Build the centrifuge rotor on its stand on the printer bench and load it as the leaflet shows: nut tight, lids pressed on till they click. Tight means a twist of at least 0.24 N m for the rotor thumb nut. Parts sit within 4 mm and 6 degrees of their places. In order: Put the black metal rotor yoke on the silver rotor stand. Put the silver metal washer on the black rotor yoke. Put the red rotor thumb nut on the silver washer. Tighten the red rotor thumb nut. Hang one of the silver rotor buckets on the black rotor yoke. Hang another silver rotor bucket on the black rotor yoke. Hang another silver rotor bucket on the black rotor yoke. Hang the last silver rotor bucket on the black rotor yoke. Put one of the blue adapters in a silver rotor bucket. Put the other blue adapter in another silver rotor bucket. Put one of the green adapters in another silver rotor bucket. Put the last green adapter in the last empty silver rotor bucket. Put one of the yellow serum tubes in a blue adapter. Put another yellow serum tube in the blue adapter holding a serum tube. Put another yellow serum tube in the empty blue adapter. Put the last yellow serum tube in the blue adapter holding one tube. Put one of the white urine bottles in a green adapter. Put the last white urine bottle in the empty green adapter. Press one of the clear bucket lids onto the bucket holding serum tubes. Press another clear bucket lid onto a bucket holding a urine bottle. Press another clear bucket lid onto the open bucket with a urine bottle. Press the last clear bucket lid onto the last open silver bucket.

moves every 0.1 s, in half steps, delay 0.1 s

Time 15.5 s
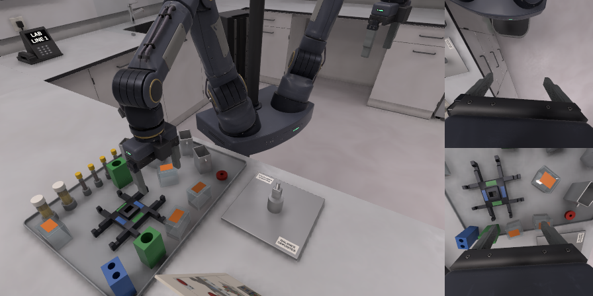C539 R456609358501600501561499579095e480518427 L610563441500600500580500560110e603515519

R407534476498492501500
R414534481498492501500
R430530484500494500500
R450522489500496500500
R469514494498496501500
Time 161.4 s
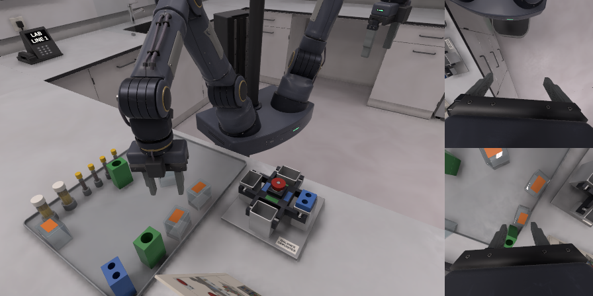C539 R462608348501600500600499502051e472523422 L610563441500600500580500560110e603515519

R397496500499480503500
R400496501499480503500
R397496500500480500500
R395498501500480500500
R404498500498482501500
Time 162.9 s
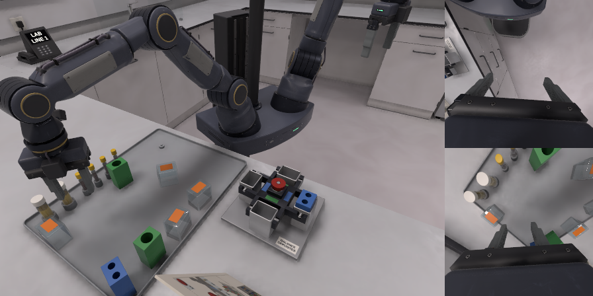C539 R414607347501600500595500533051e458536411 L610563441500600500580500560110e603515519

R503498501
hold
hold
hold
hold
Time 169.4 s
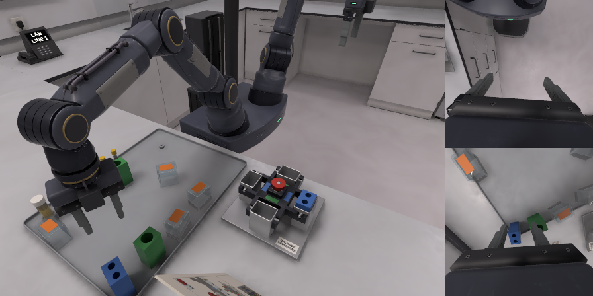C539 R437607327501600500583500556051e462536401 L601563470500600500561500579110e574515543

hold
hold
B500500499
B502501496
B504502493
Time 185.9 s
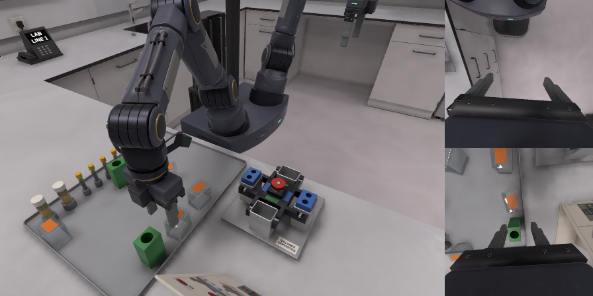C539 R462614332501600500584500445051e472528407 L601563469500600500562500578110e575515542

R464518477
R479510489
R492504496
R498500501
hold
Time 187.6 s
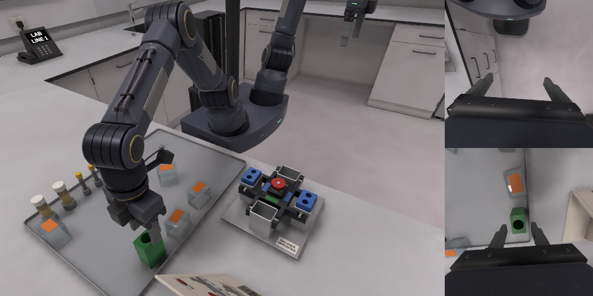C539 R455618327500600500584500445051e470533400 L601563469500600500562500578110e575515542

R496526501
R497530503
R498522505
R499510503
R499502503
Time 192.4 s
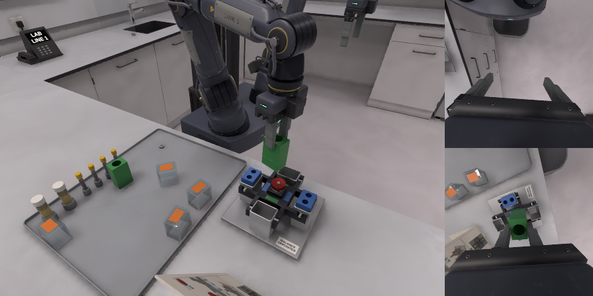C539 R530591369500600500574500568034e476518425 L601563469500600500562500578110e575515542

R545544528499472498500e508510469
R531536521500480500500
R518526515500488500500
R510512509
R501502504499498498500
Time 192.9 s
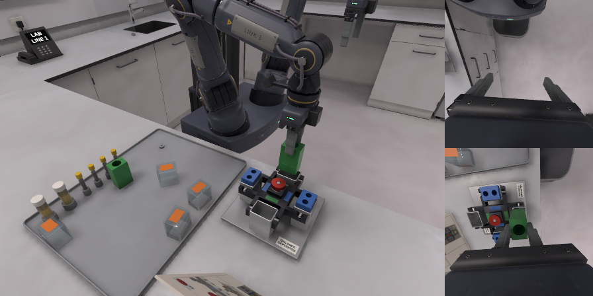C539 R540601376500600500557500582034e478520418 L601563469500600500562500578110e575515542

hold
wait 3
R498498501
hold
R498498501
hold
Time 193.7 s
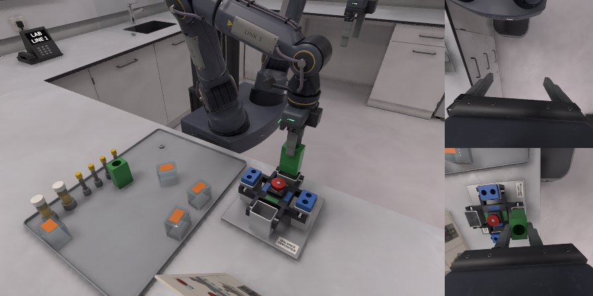C539 R541601376500600500556500583034e478520418 L601563469500600500562500578110e575515542

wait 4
R499504503
R499512503
R499516503
R499516503
R498520501
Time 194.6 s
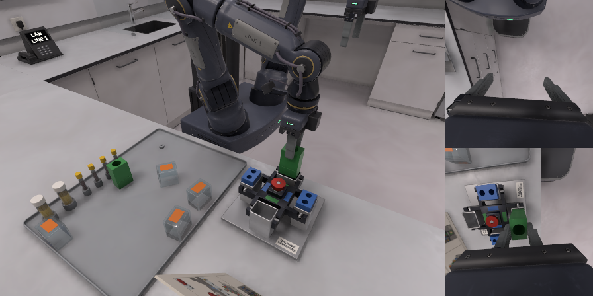C539 R541605376500600500556500583034e479521417 L601563469500600500562500578110e575515542

R498528501
R499538503
R499544503
R498544501
R499540503
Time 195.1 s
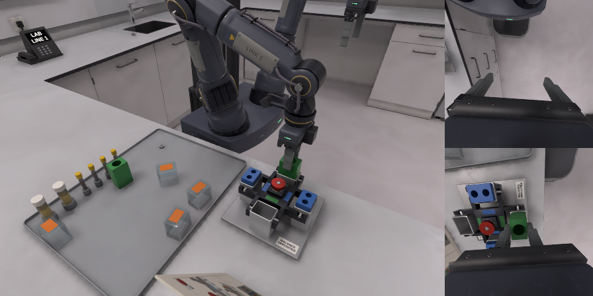C539 R541614376500600500556500583034e480522414 L601563469500600500562500578110e575515542

R499530503
R499518503500500500500
R499508503
hold
hold
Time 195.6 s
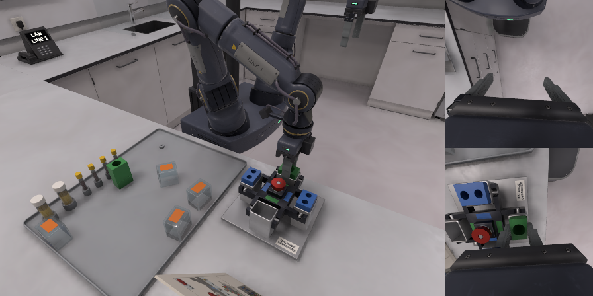C539 R541621376500600500556500583034e481524410 L601563469500600500562500578110e575515542

hold
hold
hold
R499498503500500500515
R499498503500500500511
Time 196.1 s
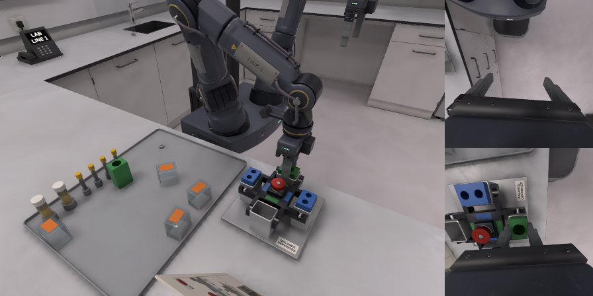C539 R540621376500600500556500583034e481524410 L601563469500600500562500578110e575515542

hold
hold
hold
hold
R499490503500502500500
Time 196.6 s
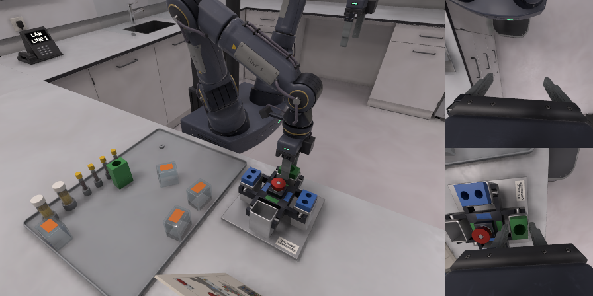C539 R540621376500600500556500583045e481524410 L601563469500600500562500578110e575515542

R499474503500506500500
R488458502500514500506
R472448504500524500500
R448456509500534500500
R423476511500536500500
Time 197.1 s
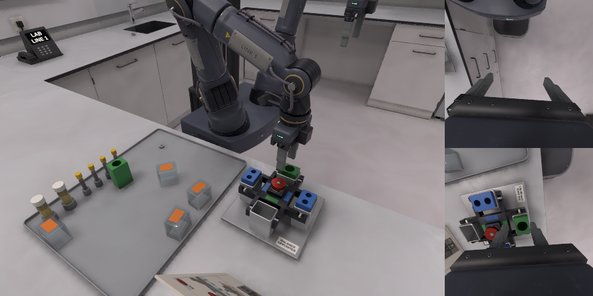C539 R536612376500600500567500575051e479521416 L601563469500600500562500578110e575515542

R406490511500536500500
R404496510500536500500
R400500511500536500500
R400500511501536502500
R400500511501536502500
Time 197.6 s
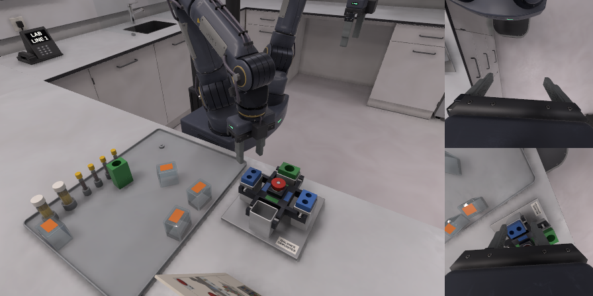C539 R508610379501600500590499544051e473515440 L601563469500600500562500578110e575515542

R402500511500536500500
R402500511500536500500
R400498511501536502500
R402498511501536502500
R400498511501536502500
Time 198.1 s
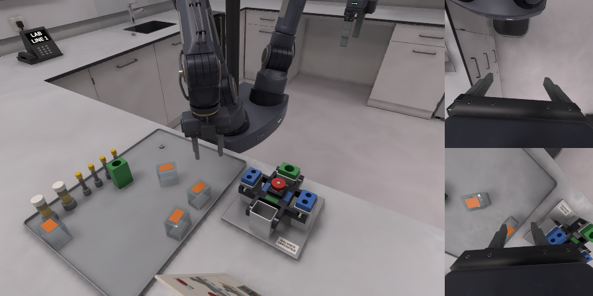C539 R484610382501600500599499515051e475514449 L601563469500600500562500578110e575515542

R402498511498536501500
R404500510498536501500
R401500509501536502500
R401500509501536502500
R404502510501534502500
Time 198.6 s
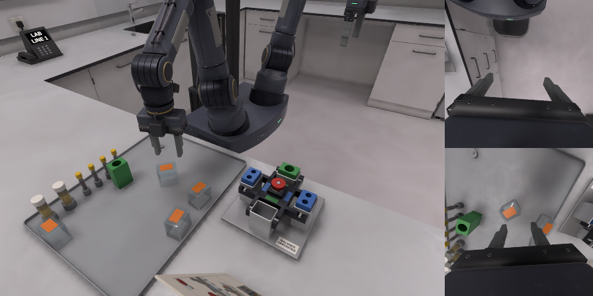C539 R457610384501600500598499480051e478513450 L601563469500600500562500578110e575515542

R400502511500536500500
R402504513500536500500
R404512512501536502500
R410520510501534502500
R422526509501530502500
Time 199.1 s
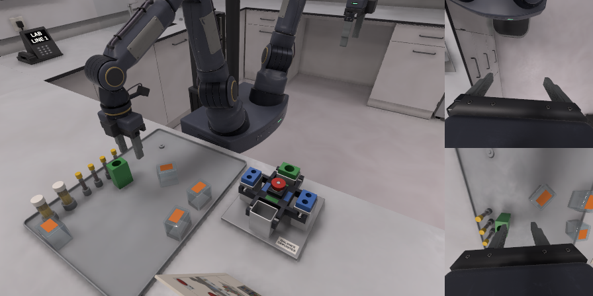C539 R430612387501600500586499449051e477514439 L601563469500600500562500578110e575515542

R439524508499524503500
R459518504498516501500
R478510504500508500500
R491504503500504500500
R499498503
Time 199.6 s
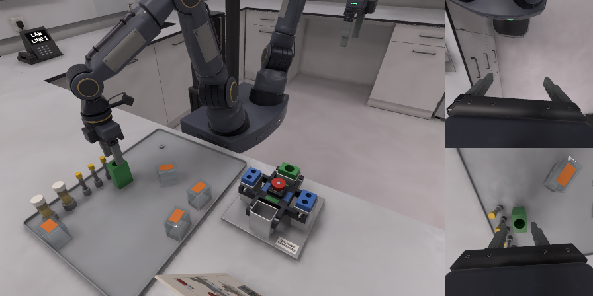C539 R418617388501600500576500435051e473518426 L601563469500600500562500578110e575515542

hold
hold
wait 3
R503498501
hold
hold
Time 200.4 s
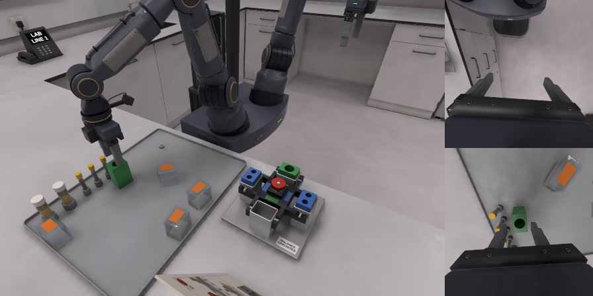C539 R418617388501600500576499435051e474518427 L601563469500600500562500578110e575515542

hold
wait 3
R501516502
R503530501
R500532500
R501522502
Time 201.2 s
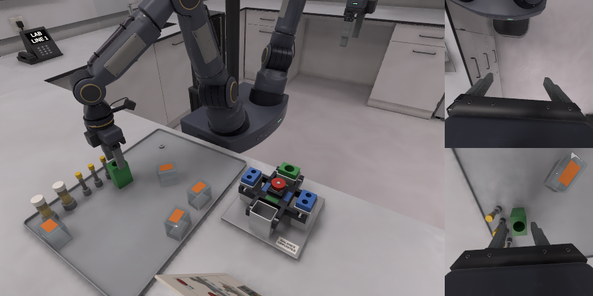C539 R419621388501600500576499435051e473519425 L601563469500600500562500578110e575515542

R501512502
hold
hold
R499498503500500500493
hold
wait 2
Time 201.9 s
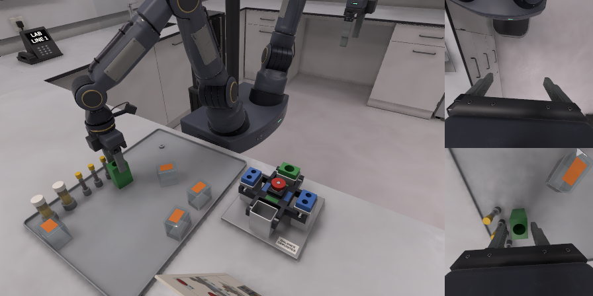C539 R419624388501600500576499435051e472520423 L601563469500600500562500578110e575515542

hold
R501498502500500500493
hold
R501498502500500500493
hold
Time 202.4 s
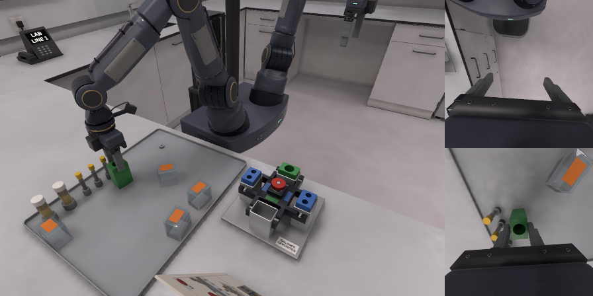C539 R419624388501600500576500435035e472520423 L601563469500600500562500578110e575515542

R501498502498500501493
R501496502
R501480502500500500500
R501460502
R503436501500494500500
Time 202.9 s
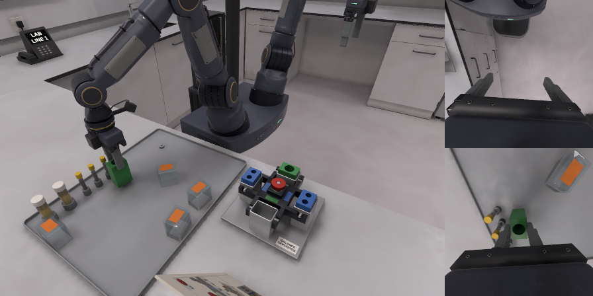C539 R419621388500600500576500435034e473519424 L601563469500600500562500578110e575515542

R503422501500486500500
R504432500500484500500
R508452499500484500500
R506476500500490500500
R503492501500496500500
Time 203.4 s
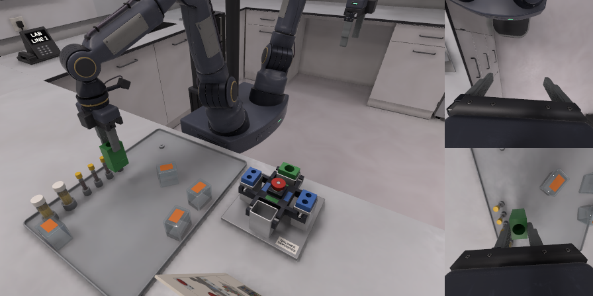C539 R420605388500600500583500445034e476516433 L601563469500600500562500578110e575515542

hold
hold
R508480499500490500500
R519464493500478500500
R536458487500470500500
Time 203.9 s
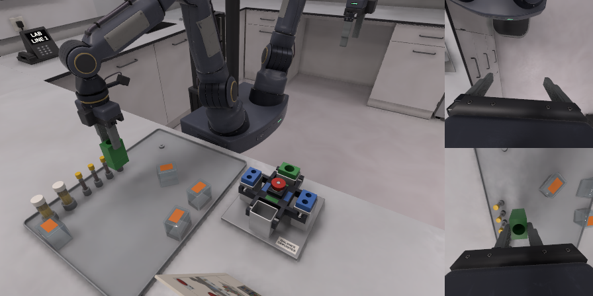C539 R422601387500600500588500452034e476515436 L601563469500600500562500578110e575515542

R553462481500466500500e511494530
R567474473500464500500
R578488469500462500500
R587496464499460498500
R591500462499462498500
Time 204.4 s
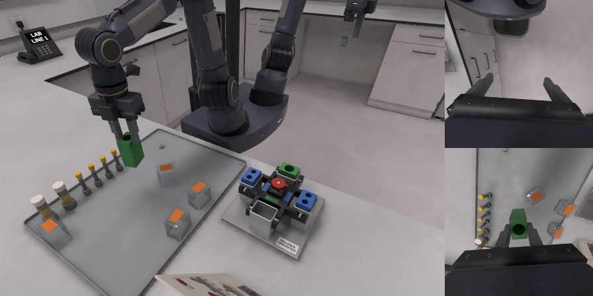C539 R441596379500600500599500485034e478514444 L601563469500600500562500578110e575515542

R593504463500462500500
R593502463500462500500
R591502462499462498500
R591502462499464498500
R594502461500464500500
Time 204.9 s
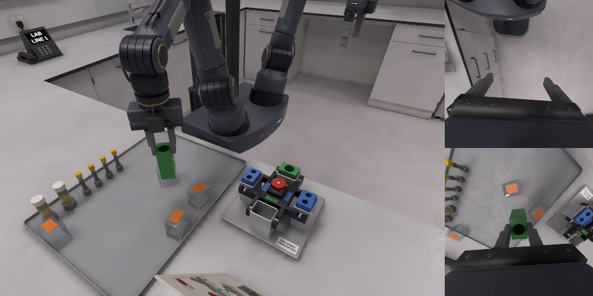C539 R463597369500600500598500517034e476514443 L601563469500600500562500578110e575515542

R596502460500462500500
R591504462499462498500
R593504463499462498500
R593502463499462498500
R593502463499462498500
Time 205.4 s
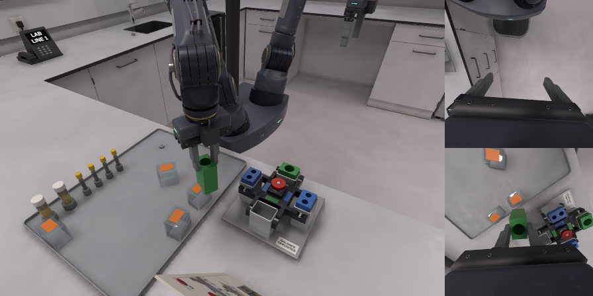C539 R492598357500600501584499554034e474517430 L601563469500600500562500578110e575515542

R593502463498462501500
R593504463498462501500
R584504467499466498500
R571506472499470498500
R550508479499478498500
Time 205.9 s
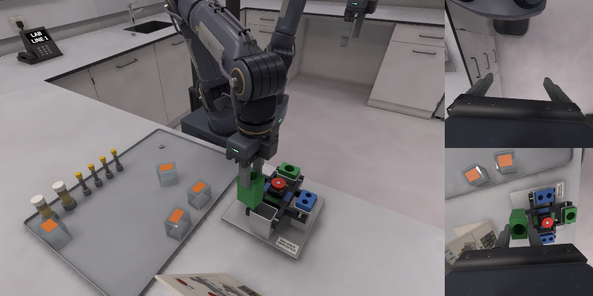C539 R513600347500600501564499577034e478521416 L601563469500600500562500578110e575515542

R534510488500484500500
R516504496
hold
hold
R499498503
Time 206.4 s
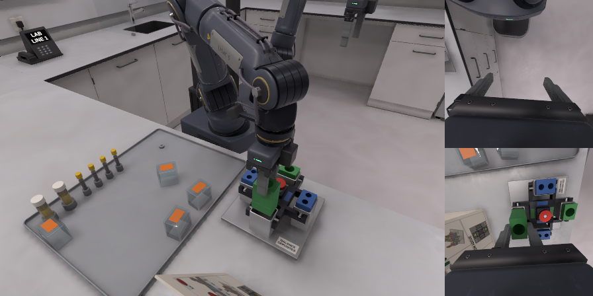C539 R520602345500600501556499583034e481524410 L601563469500600500562500578110e575515542

hold
hold
hold
R497498503
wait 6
R501502502
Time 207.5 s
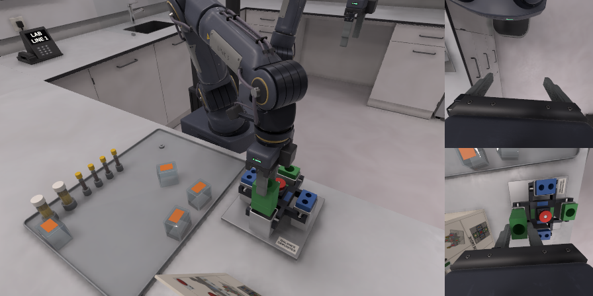C539 R520602345500600501556499583034e481524410 L601563469500600500562500578110e575515542

R501506502498498501500
R501510502
R500514504
R498522505e495506491
R499528503
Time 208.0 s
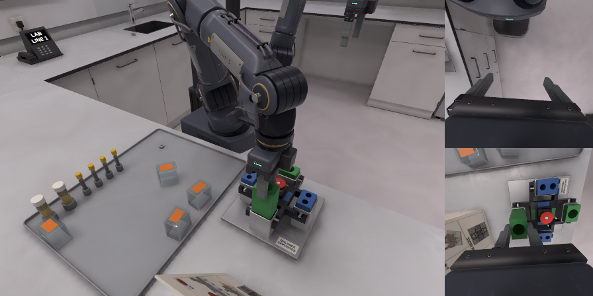C539 R520605345500600500555500583034e481524410 L601563469500600500562500578110e575515542

R499538503
R500544504
R499544503
R499540503
R499532503
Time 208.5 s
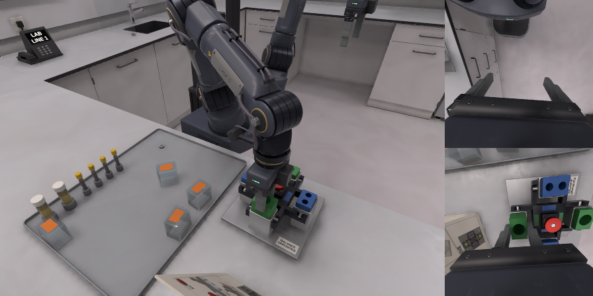C539 R520618345500600500555500583034e481527405 L601563469500600500562500578110e575515542

R499518503
R501506502
R501500502
hold
hold
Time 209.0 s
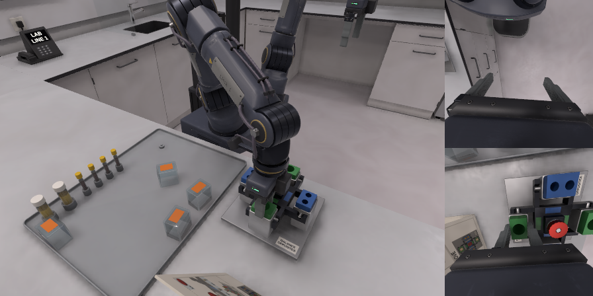C539 R520621345500600500555500583034e482527404 L601563469500600500562500578110e575515542

hold
hold
hold
R499498503499500498514
R499498503499500498511
hold
